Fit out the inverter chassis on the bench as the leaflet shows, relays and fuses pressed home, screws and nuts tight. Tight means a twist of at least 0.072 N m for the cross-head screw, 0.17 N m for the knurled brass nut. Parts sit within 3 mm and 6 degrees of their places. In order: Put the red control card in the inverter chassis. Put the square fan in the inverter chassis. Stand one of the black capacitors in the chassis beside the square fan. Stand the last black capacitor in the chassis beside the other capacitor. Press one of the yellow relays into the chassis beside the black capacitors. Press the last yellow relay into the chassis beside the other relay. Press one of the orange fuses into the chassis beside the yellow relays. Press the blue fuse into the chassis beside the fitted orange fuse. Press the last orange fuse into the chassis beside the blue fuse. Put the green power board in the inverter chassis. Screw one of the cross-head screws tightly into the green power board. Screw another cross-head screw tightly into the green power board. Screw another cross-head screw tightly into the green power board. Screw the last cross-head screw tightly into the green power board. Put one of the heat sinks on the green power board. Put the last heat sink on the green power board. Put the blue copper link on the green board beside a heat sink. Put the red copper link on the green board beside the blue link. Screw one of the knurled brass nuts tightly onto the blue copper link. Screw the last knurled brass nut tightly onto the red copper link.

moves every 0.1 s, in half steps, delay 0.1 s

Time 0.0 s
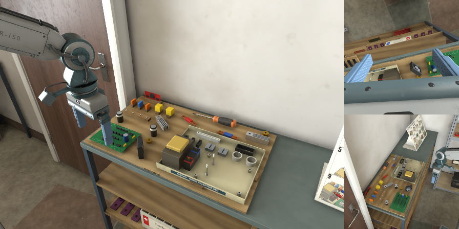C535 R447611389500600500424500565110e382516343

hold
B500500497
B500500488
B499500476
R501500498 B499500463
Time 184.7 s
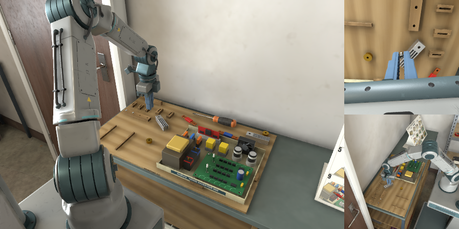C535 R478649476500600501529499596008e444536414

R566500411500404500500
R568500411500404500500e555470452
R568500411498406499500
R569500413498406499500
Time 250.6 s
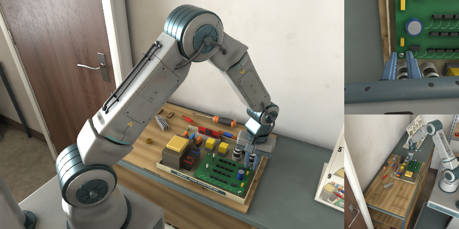C535 R565667407499600500402499520016e513542382

R500500500500382500500
R500500500500382500500
R500500500502382501500
R500500500502380501500
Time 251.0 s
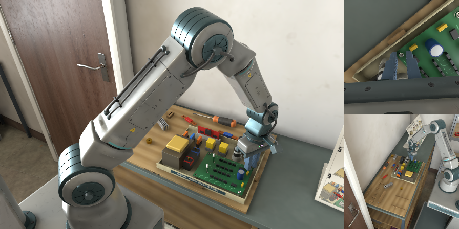C535 R565666407499600499416499445016e516542376

R501500498500380500500
R498502499500382500500
R497504501502382501500
R500506500502382501500
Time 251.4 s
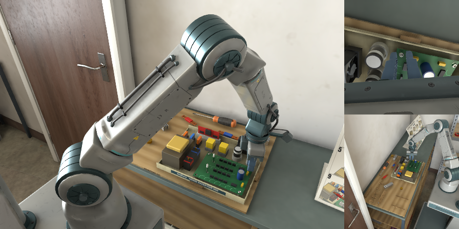C535 R566667407500600499490499400016e520544367

R501510498500380500500
R501512498500406500500
R498506499500456500500
hold
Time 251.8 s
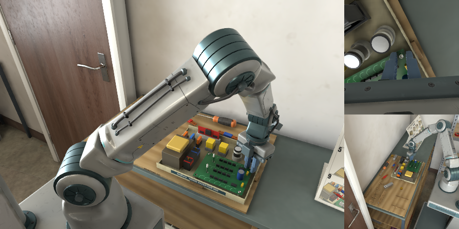C535 R566668407500600499561499420016e525548359

R499500502500500500500
hold
R500500500502500501484
hold
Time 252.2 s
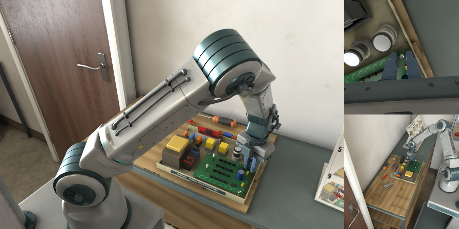C535 R566668408500600499561499421015e525548359

R500500500500500500500
hold
R500500500500528500500
R500500500500574500500
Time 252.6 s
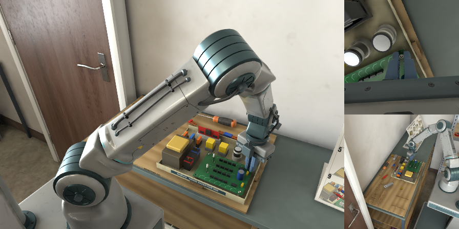C535 R566668408500600499560500420007e525548359

R500500500498608499500
R500500500498618499500
R502500501500618500500
R503500499500618500500
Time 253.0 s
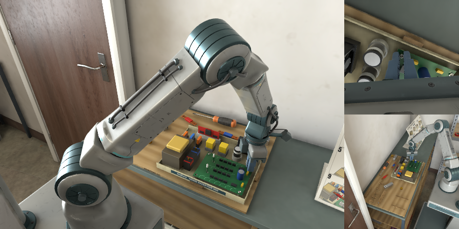C535 R566668407499600500486500401007e522546366

R501500498498620499500
R501500498498620499500
R501500498497620501500
R501500498497620501500
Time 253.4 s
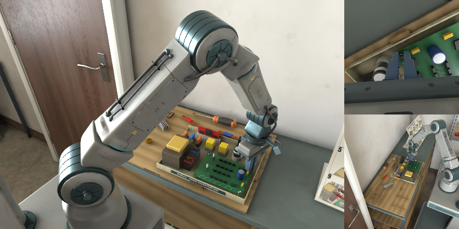C535 R565668407500600500414500449007e518544374

R499500497498618499500
R499500497498618499500
R499500497499620502500e478500548
R498500496499620502500
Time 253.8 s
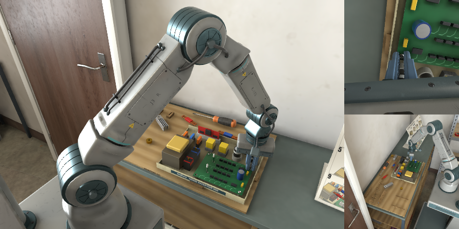C535 R565668408500600500406500535007e513543383

R497500498497618501500
R497500498497618501500
R497500498499620502500
R497500498500620500500
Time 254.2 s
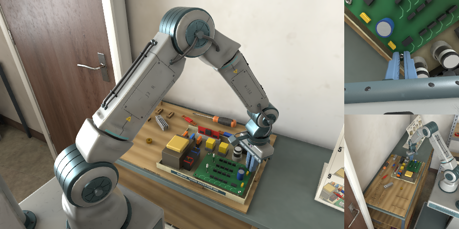C535 R565668408500600500469500595007e509544392

R496500500500618500500
R496500500499618502500
R496500500499620502500
R497500501499620502500
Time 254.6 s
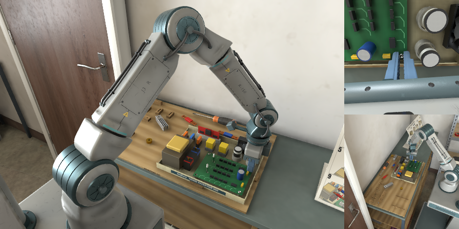C535 R566668408500600500555500584007e505546401

R497500501500618500500
R497500501500618500500
R498500503500620500500
R498500503499620502500
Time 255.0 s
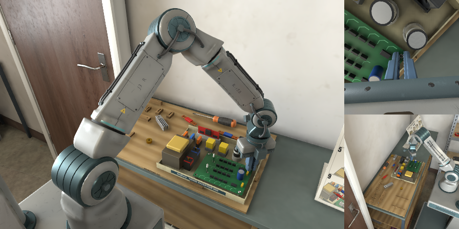C535 R566668408500600500600500510007e501550409

R499500502498618499500
R501500503498618499500
R500500500500620500500
R500500500500620500500e482536538
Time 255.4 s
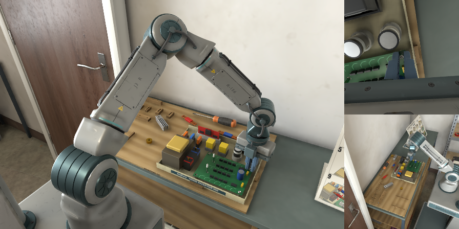C535 R566668408500600499571500429008e497556418

R500500500500594500500
R499500502498546499500
hold
hold
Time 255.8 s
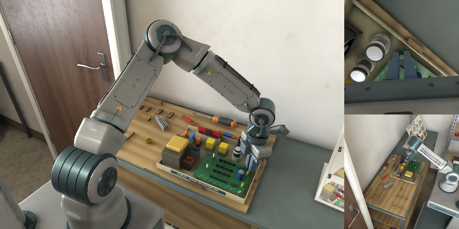C535 R566668408500600499524499403007e494561423

R499500502500500500514
R499500502500500500509
R498500499
hold
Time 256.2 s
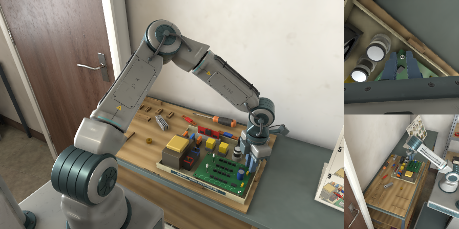C535 R566668408500600499524499403016e494561423

hold
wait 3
R499476502500492500500
R490452508500482500503
R467438527502466501500
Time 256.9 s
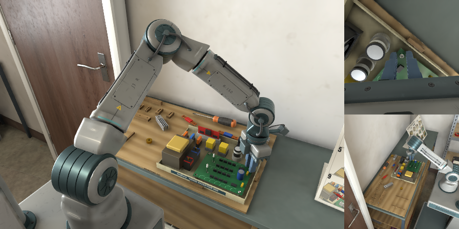C535 R566667408500600499526499403016e493560423

R444442546500452500500
R426458560500446500500
R415478567499446502500
R412494568499450502500
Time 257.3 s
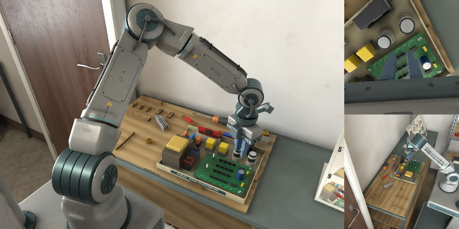C535 R553654419500600500559500419019e477547420

R412502568500452500500
R412502568500454500500
R412500571500456500500
R412500571500456500500e442490500
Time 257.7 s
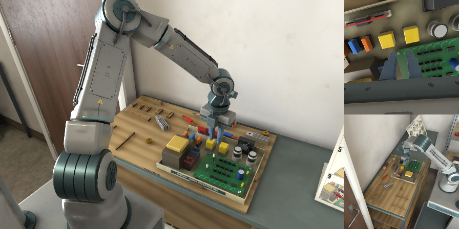C535 R536654432501600499582499442019e466543419

R409504569501454503500e443492501
R409502569499454502500e448494497
R412500568500454500500e452494494
R413500569502456501500
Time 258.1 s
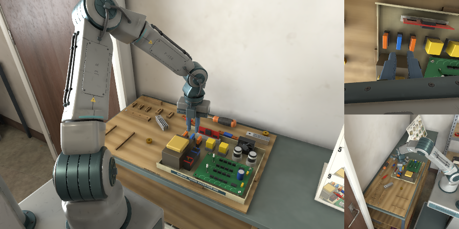C535 R517655447500600499596499473019e454541419

R412502568502456501500
R412502568500454500500
R411500570500454500500
R411498570500456500500
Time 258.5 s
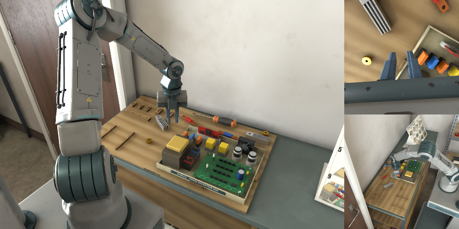C535 R498655462501600500600499507019e444541419

R413496569500456500500
R415498570502454501500
R415500570501454503500
R415502567499454502500
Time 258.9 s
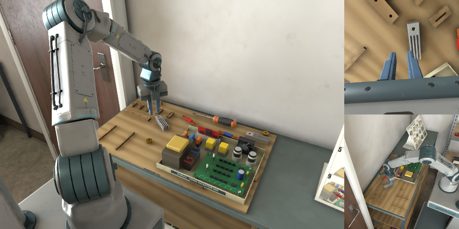C535 R476655480501600500590499544019e436544421

R415504567500452500500
R417512567502450501500
R420522566502448501500
R428534561500454500500
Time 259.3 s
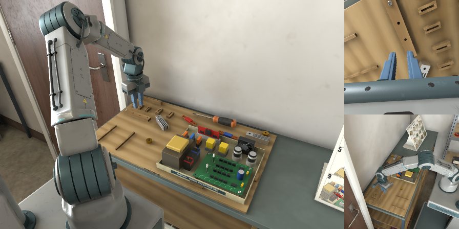C535 R460656493500600500572500570019e432549424

R437542553500462500500
R457538537502474501500
R474528519502484501500
R489514507
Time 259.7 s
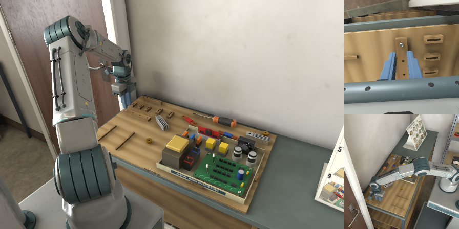C535 R446664504501600500549500587019e429559430

R496504502502498501500
hold
hold
R500510500
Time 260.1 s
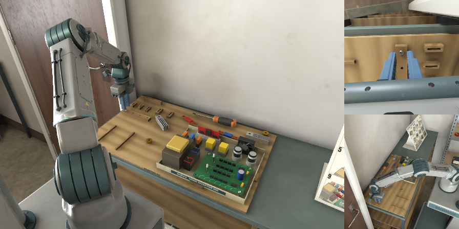C535 R445666505500600500546500589019e429560431

R500518500
R500520500
R498516499
R498510499
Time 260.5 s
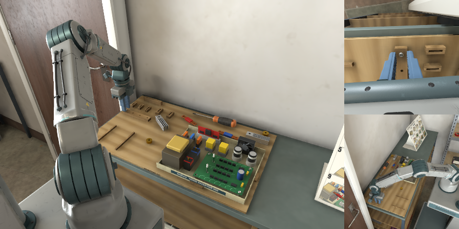C535 R445669505500600500546500589019e429562432

hold
hold
hold
R500500500500500500481
hold
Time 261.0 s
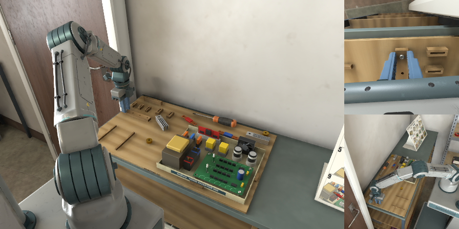C535 R445670505500600500546500589019e429562432

hold
hold
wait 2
R501490498e493498496
R501482498
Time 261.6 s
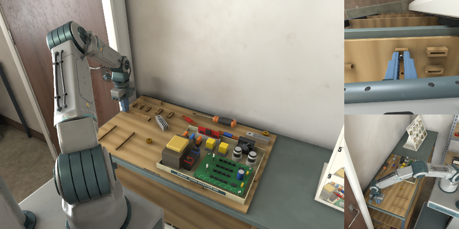C535 R445670505500600500546500589008e429562432

R501478498
R501480498
R500488500
R500494500
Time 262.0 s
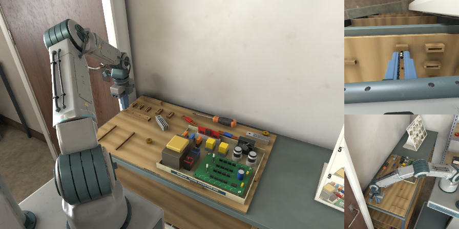C535 R445666504500600500546500589008e428561431

hold
hold
R505486496500488500500
R511472490500474500500
R518458478500458500500
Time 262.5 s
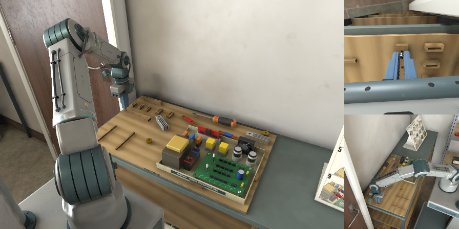C535 R445663504500600501540499592008e429558430

R523450467500442500500
R531444456500426500500
R543444444498414499500
R551452432497406501500
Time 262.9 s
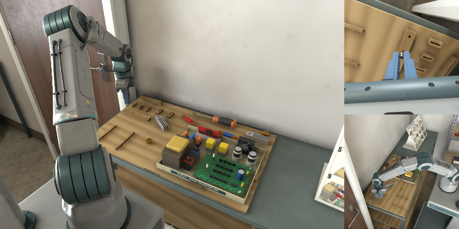C535 R450654498500600501502499600008e434548424

R556464424497404501500
R562478418500404500500
R564488415500406500500
R563494412498408499500
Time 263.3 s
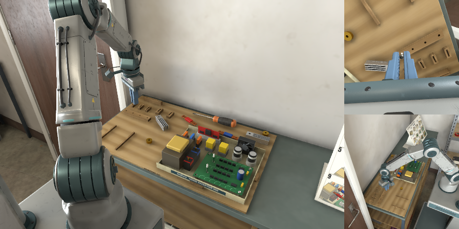C535 R461646481500600501437499577008e446535412

R564498410498408499500
R564500410498408499500
R566500411499408502500
R566500411499408502500
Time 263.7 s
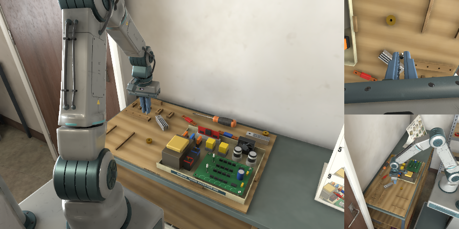C535 R475645462500600500402500519008e458527400

R565500413500408500500
R565500413498408499500
R565500413498410499500
R564500410500410500500
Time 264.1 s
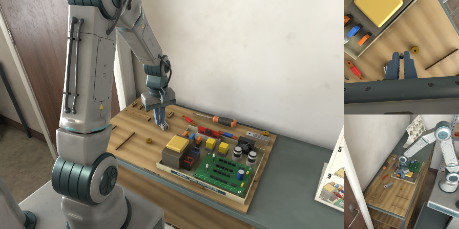C535 R490645442499600500412499453008e467522388

R563498407500408500500
R564498410500406500500
R565502416500406500500
R561512423498404499500
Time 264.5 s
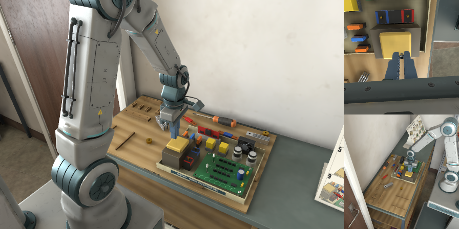C535 R504645423499600500462500408008e472519376

R555522428498404499500
R547534442500404500500
R538546453500408500500
R525554466500420500500e565520497
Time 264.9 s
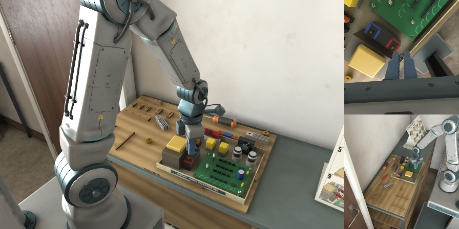C535 R516650408500600499531499405008e479520371

R513556482501436498500e570526493
R504548493501456498500e559526496
R499538497500476500500e541522502
R498520499500490500500e521512504
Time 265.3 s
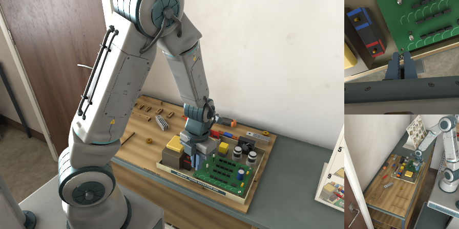C535 R520661403500600500572499431008e493525370

hold
hold
hold
R500504500
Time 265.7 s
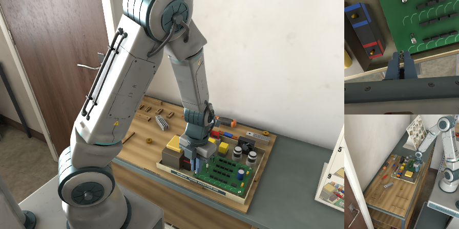C535 R519664403500600500575499434008e496526371

R500510500
R502510501e516508496
R502506501
R501504498
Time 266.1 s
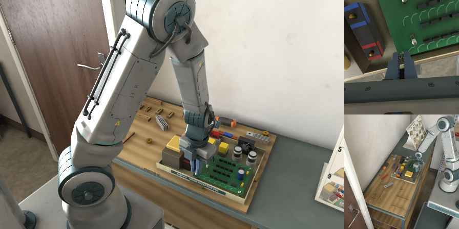C535 R519665403500600499575499434008e498527371

R500504500
R500506500e513506494
R500508500
hold
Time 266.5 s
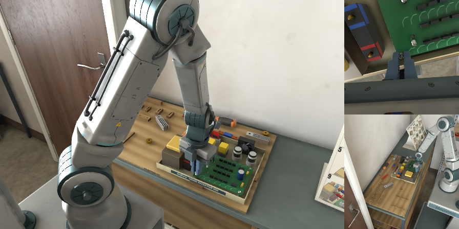C535 R520666403501600499575499434008e499528370

hold
R498502499
R497498501
Re507502488
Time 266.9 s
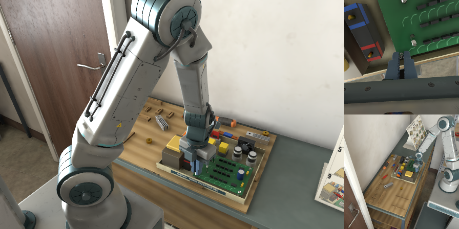C535 R520666403501600500575499434008e499528369

hold
R500502500
R500504500e510504495
R500506500e512506491
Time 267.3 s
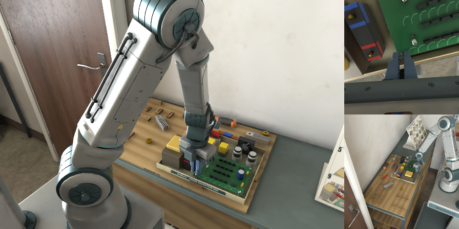C535 R519666403500600500575499434008e500528368

R500506500
hold
hold
R500500500
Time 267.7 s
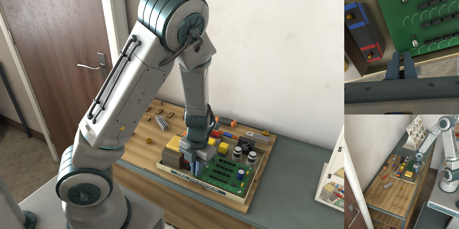C535 R519667403500600499575499434008e502529367

hold
hold
R500504500
R500508500
hold
